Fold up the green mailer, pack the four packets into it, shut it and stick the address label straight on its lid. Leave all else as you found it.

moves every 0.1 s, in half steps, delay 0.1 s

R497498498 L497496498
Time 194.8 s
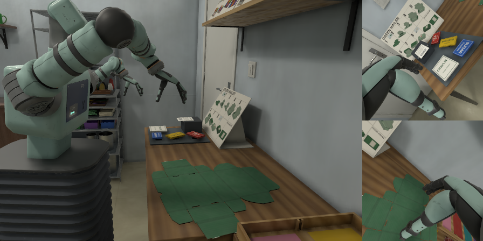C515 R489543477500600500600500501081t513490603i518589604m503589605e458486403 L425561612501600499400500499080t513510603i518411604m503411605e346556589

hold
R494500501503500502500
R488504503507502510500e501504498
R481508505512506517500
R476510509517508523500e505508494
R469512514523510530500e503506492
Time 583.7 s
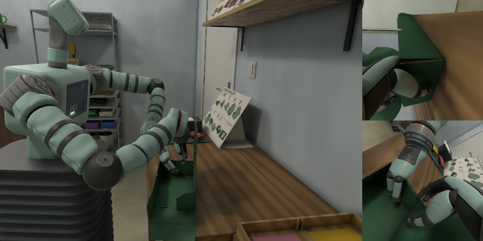C515 R502596461521598501501499600039t513513605i519563606m504565605e453567381 L495612470565576499491509599005t512467604i518451605m504448605e465542556

hold
R498496499t500499500i499504500m500502501
R494478495t500496500i500505500m500505501
R491464488502502501500m500504500
R489472474504514508500
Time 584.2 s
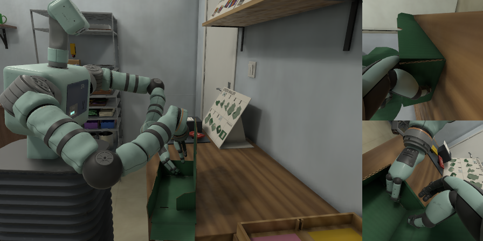C515 R501592460520598501502499600046t512510605i518568606m504569606e453565379 L495612470565576498491509599005t512467604i518451605m504448605e465542556

R489488459507524513500
R489496449511528516500
R488494446509530517500e467504457
R489494449509532517500
R488496450509530517500
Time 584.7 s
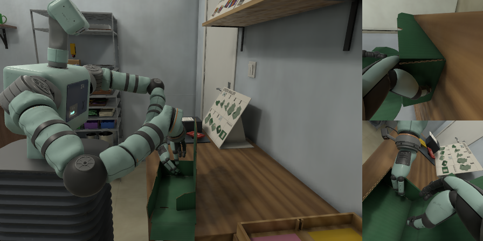C515 R498590447507600506529492595048t512509605i518569606m504570605e445565367 L495612470565576498491509599005t512468604i518451605m504448605e465542556

R486496452509530517500
R488494450511530516500
R490494450511530516500
R490492450511530516500
R488496453513528513500
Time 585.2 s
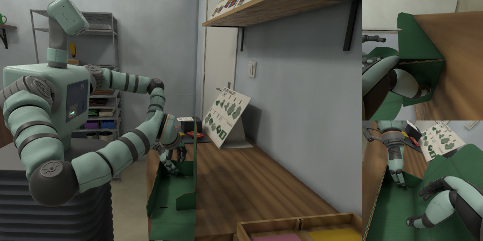C515 R494589433495599516556490582048t512509605i518569606m504570605e434562356 L495612470565576498491509599005t512468604i518451605m504448605e465542556

R483500457518528506500
R479500459522528504500
R478500460522528504500e432512473
R479504461521526506500
R482506461521526506500
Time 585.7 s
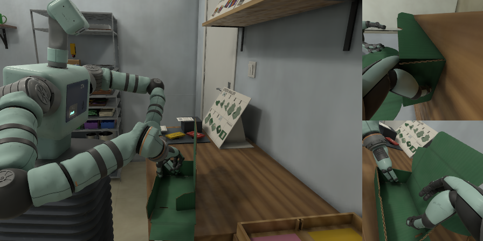C515 R489589422496593536576479561048t512509605i518569606m504570605e417564347 L495612470565576498491509599005t512468604i518451605m504448605e465542556

R483506459520528503500
R482506458520528503500
R482506458522528504500
R482504461522528504500
R484502462522528504500
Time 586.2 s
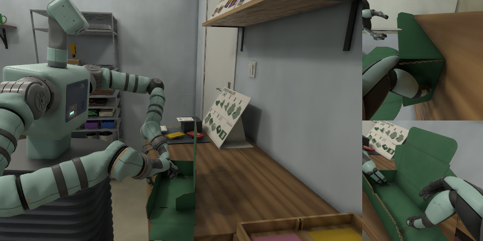C515 R485591410505584555590472533048t512509605i518569606m504570605e398565343 L495612469565576498491509599005t512468604i518451605m504448605e465542556

R485502461522526504500e439516504
R483504459521526506500
R479508461520526503500
R479522471518522499500
R476538482515518494500
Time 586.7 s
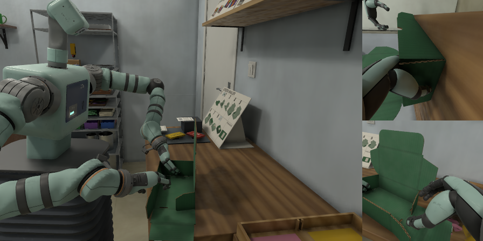C515 R480593400518571568596471505048t512509605i518569606m504570605e381570346 L495612470565576498492509599005t512468604i518451605m504448605e465542556

R474544485514516491500
R476544489514516491500
R487540507509512492500
R499532532504506495500
R502526540501502496500
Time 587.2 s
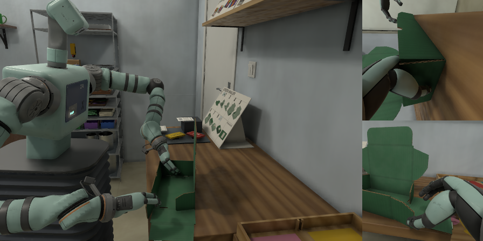C515 R476605401532562572593464490048t512509605i518569606m504570605e369582357 L495612469565576498491509599005t512468604i518451605m504448605e465542556

R503520535501502496500
R501510521
hold
hold
hold
R509496494500502497500
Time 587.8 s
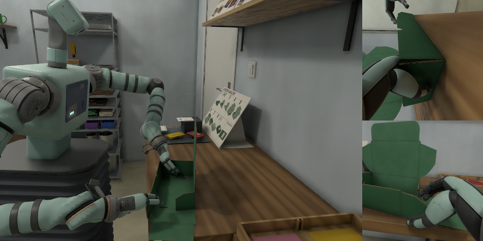C515 R477608405533561572592462489048t512509605i518569606m504570605e370585361 L495612469565576498491509599005t512468604i518451605m504448605e465542556

R517496488498502493500
R521494486496502492500
R523492487498502493500
R526492489497504490500
R529490495497504485500
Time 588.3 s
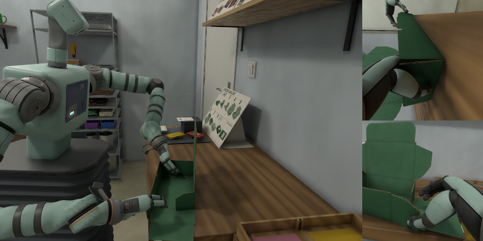C515 R482607402538560570589457489048t513509605i518569606m504570605e373588362 L495612469565576498491509599005t512468604i518451605m504448605e465542556

R530490503495504484500
R531490509494504485500 Lt501490496m500503500
R529492515494502485500
R529492522494500485500
R525492529491496486500
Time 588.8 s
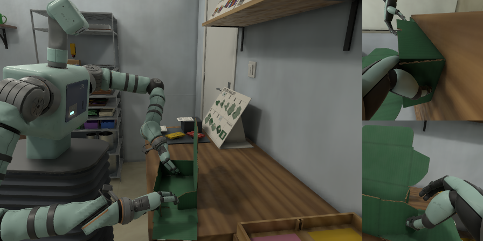C515 R492605404549557566581442489049t512508605i518569606m504570605e379594368 L495612470565576499491509599005t512468604i518451605m504449605e465542556

R519492535490494487500t501502499
R515490537491492486500
R509492537491492488500
R505494536496492499500t501501500
R505498534499492512500e524492485
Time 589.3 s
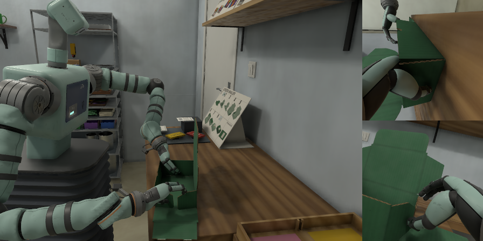C515 R495603413551557564575434499048t512509604i518569606m504570605e385597372 L495612470565576499491509599005t512468604i518451605m504449605e465542556

R501500531499492517500t502501501
R497502530499492517500
R493502530501494521500
R491502526501498526500
R490504523501500526500
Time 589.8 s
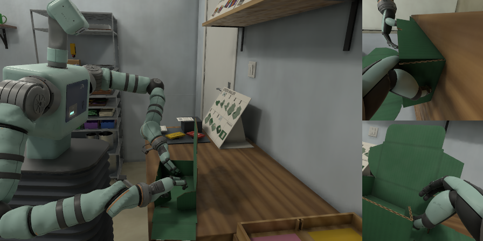C515 R494604421536565567585448504047t513510605i518569606m504570605e390596370 L495612470565576498491509599005t512468604i518451605m504449605e465542556

R491504518502502524500
R493500512502502514500t501499500
R496498505
Rt501498500
hold
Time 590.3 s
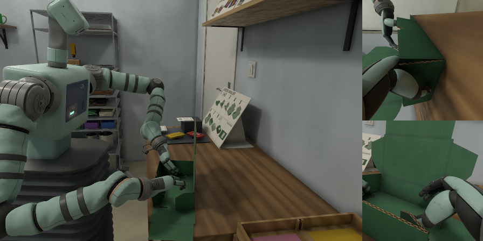C515 R493606424528568568592460503047t513510605i518569606m504570605e391597371 L495612469565576498492510599005t511468604i518451605m504449605e465542556

Rt501498500
Rt501498500
Rt501498500
R498498503
Rt501498500
hold
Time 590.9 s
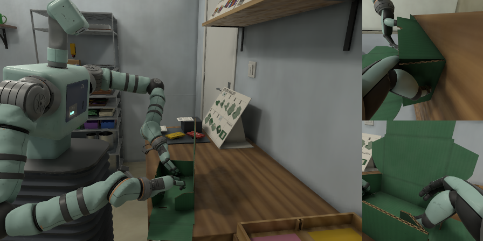C515 R492606424528568568592460503048t513509605i518569606m504570605e390597371 L495612469565576498492510599005t511468603i518451605m504448605e465542556

hold
R504488501493494510500
R510478500488490519500
R511474498487488520500t500499500
R511474498487486517500
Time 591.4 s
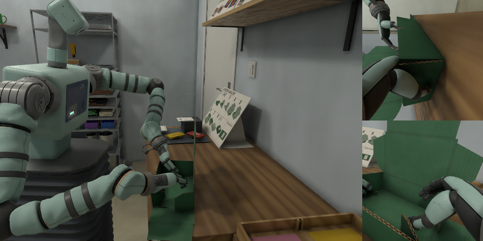C515 R494602423514576563595472513049t513508605i518569606m504570605e399593366 L495612469565576498492510599005t511468603i518451605m504448605e465542556

R508476499482482511500
R504480501479478504500
R500480503480476503500 Lm500504498
R500480503480474503500t500501500
R503480502479474501500
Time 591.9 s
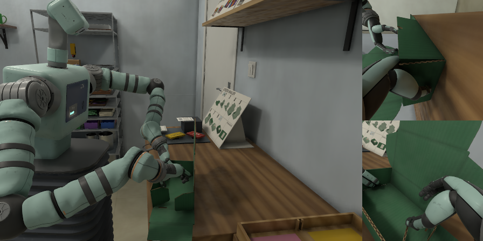C515 R495598423499586551591480535049t513508605i518569606m504570605e412582357 L495612469565576498492509599005t511468603i518451605m504448605e465542556

R502480504480474503500e544468491
R500482503480476503500
R499484504480476500500
R497488500484474495500
R494494495487472490500
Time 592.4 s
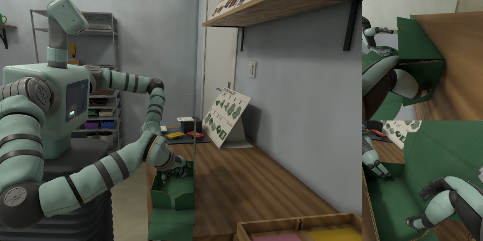C515 R495595423489594533580488559048t513509605i518569606m504570605e422574355 L495612469565576498492509599005t511468603i518451605m504449605e465542556

R492498491488472489500
R492498491488472489500
R490498493490472487500
R490500493490474487500
R490500493488474489500
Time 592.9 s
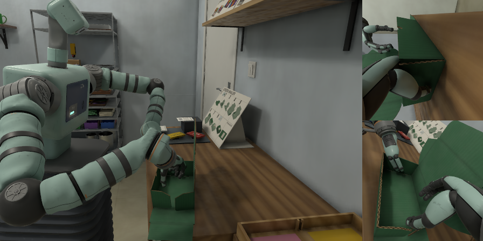C515 R492595419494598521560487579048t513509605i518569606m504570605e422571354 L495612469565576498492509599005t511468603i518451605m504449605e465542556

R493500492487472487500
R493498492487472487500
R490498493488472489500
R490498493490474487500e503502502
R492500494490474487500
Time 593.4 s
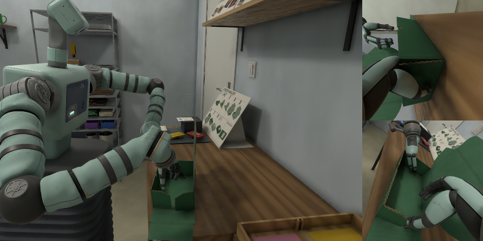C515 R491595417502600509536491593048t513509605i518569606m504570605e423570353 L495612469565576498492509599005t511468603i518451605m504449605e465542556

R492500494488472489500
R492500494488472489500
R490500493488474489500
R490500493488476489500
R495498496493484492500
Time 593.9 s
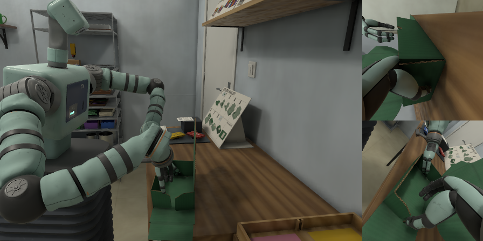C515 R489596414513599500509499600048t513509605i518569606m504570605e424569353 L495612469565576498492509599005t511468603i518451605m504449605e465542556

R497498500
hold
hold
R499514504498498499500 Lt502491497
R499530504498496496500
R500536503499496494500
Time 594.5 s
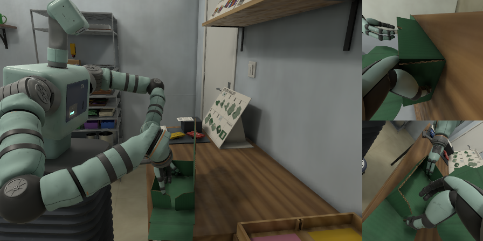C515 R489599414514599499507500600048t513509605i518569606m504570605e423571354 L495612469565576498491509599005t511468604i518451605m504449605e465542556

R500536503500496493500
R499534504500496493500e485532516
R498532503499496494500
R498518503
hold
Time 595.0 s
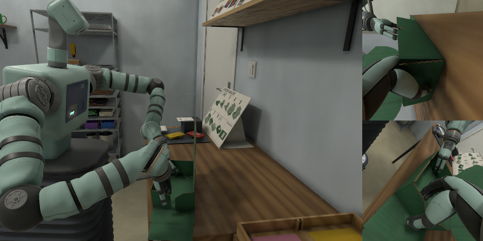C515 R489608415520598500503499600048t513509605i518569606m504570605e419577357 L495612469565576498492509599005t512468604i518451605m504449605e465542556

hold
hold
Rt500505500i500496499m500495500
hold
Rt500505500i500495500m500495500
Rt500504500i500495500m500495500
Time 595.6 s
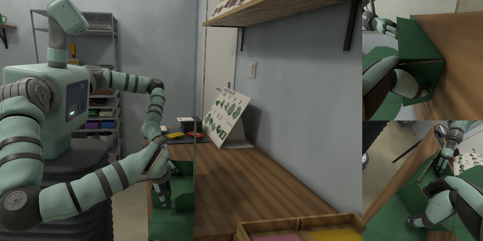C515 R489608415520598500503499600040t513513605i518565605m504565605e419577357 L495612469565576498492509599005t512468604i518451605m504449605e465542556

Rt499504500i500495500m500495500
Rt499504500i500495500m500495500
Rt500504500i500495500m500495500
Rt500505500i500495500m500495500
Rt500505500i500495500m500495500
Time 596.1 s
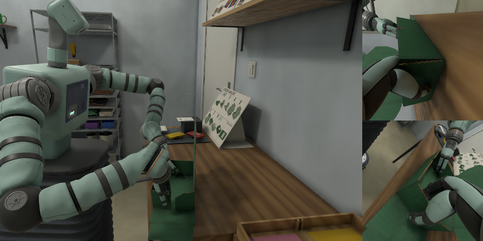C515 R489608415520598500503499600027t513518605i518558605m504558605e419577357 L495612469565576498492509599005t512468604i518451605m504449605e465542556

Rt500505500i500495500m500495500
Rt500505500i500495500m500495500
Rt500505500i500495500m500495500
Rt500505500i500495500m499495500
Rt500505500i500495500m499495500
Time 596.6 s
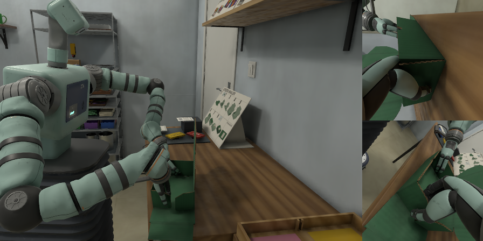C515 R489608415520598500503499600012t513526605i518550605m504550605e419577357 L495612469565576498492509599005t512468604i518451605m504449605e465542556

Rt500505500i500495500m500495500
Rt500505500i500494500m500495500
Rt500506500i500494500m500495500
Rt500506500m500496500
Rt500506498i499495498m500498499
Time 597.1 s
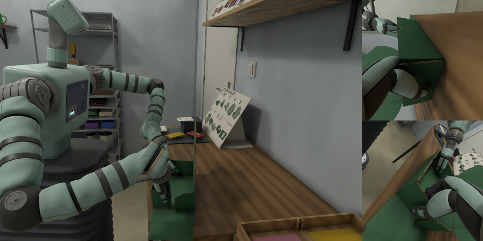C515 R489608415520598500503499600000t513531605i518545606m503543606e419577357 L495612469565576498491509599005t512468604i518451605m504449605e465542556

Rt502518492i499487494m501495497
Rt504529484i498480489m501492494
Rt504531482i497478488m501491494
R499498502t503531483i496478488m500490495
Ri497477488
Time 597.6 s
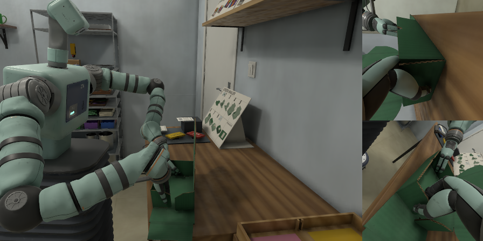C515 R489608415520598500503499600000t514534604i518543605m506542604e419577357 L495612469565576498492509599005t512468604i518451605m504449605e465542556

Rm498490495
R500500503499500504500
R502500501500500510500
R503500502500500510500
R503500502501500508500
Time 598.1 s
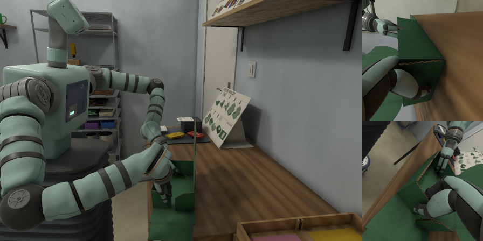C515 R489609415514599500503499600000t513533604i517543606m502542605e422576357 L495612469565576499491509599005t512468604i518451605m504449605e465542556

R500500503501500508500
R502502501498500509500
R502502501498500509500
R502502501500500507500
R500504503
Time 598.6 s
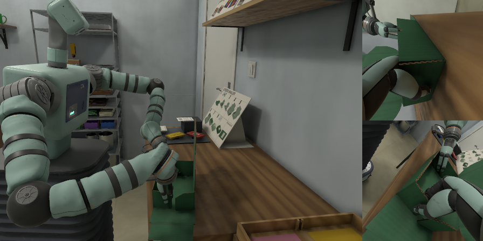C515 R490610415506600500503499600000t512533604i517543606m502542604e425575358 L495612469565576499491509599005t512468604i518451605m504449605e465542556

hold
R499502502
hold
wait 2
L500510503t503492498m500504498
L502514504500500497500t503493498i499505498
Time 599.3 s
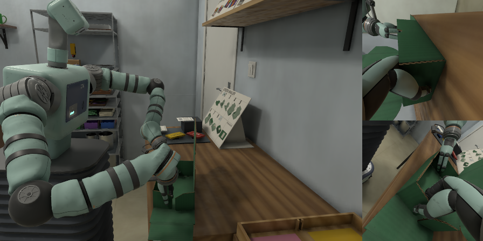C515 R490610415507600500503499600000t512533604i517543606m502542605e425575358 L495612469565576499491509599005t512468604i518451605m504449605e465542556

L502516504t502492498i500503499m500502500
L502518504m500501500
R499502502 L502520504500500497500
Lt503493498
L504520505501502496500t503493498
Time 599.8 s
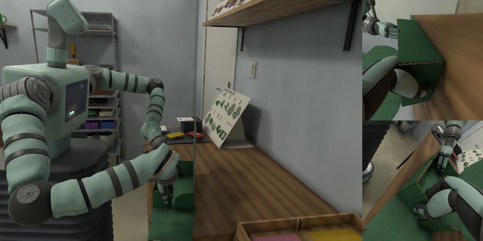C515 R489610415507600500503499600000t512533604i517543606m502542605e425575358 L495613469563577498491510599006t510468604i518451605m504448605e465542556

Li500502499
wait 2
L504518505t502497499i500501500m500501500
L504516505t500501500i500501500m500501500
L504514505i500499500m500499500
Lt500501500i500498500m500498500
L504514505500500493500t500501500m500498500
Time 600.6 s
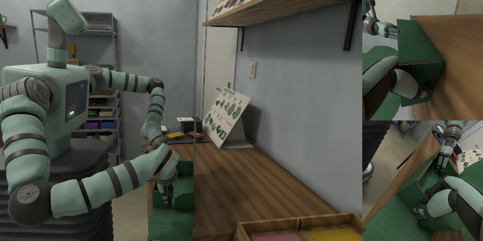C515 R489610415507600500503499600000t512533604i517543606m502542605e425575358 L495613469563578498492509599008t510470604i518450605m504448605e465541556

hold
hold
L504508505t500502500i500499500m500499500
L502502504t501506500i500497500m500498500
L502498504t502506501i500496501m500498500
L500494503
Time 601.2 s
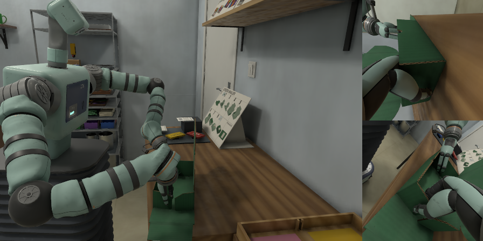C515 R490610415506600500503499600000t512533604i517543606m502542605e425575358 L495612469564577499491509599017t511475604i518446605m503445605e465541556

Ri498477487 L499494502t502503500
L499496502i500499500
hold
hold
L502494501499506502500t500499500i500501500m500501500
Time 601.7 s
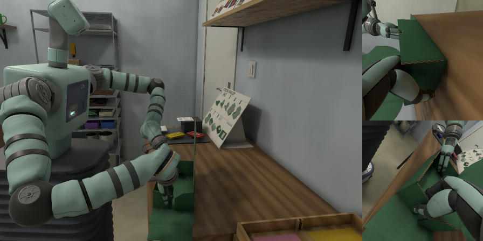C515 R490610415506600500503499600000t512533604i517543606m502542605e425575358 L495612470565576499492509599021t512478604i518444605m503444605e465541556

L506490502500514503500t501495499i500504499m500502499
L508488503500516503500t501491498i499506498m500504498
L506488502499514504500
L510492503m500502500
L516496502500504500500m500501500
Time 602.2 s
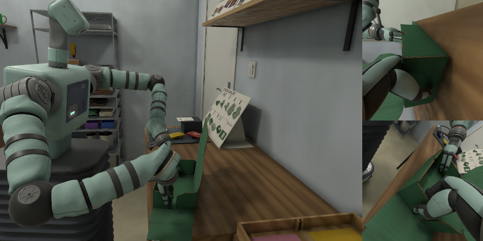C515 R490610415506600500503499600000t513533604i517543606m502541604e425575358 L498610469562578491503509600010t513470603i517448604m503446604e465536557

Rt503531482 L519498502
L520500503m500501500
L514506501t499507502i501497501m500499501
L504512501i501497502
Rt502530483i498475486m502492496 L499508502i501497502
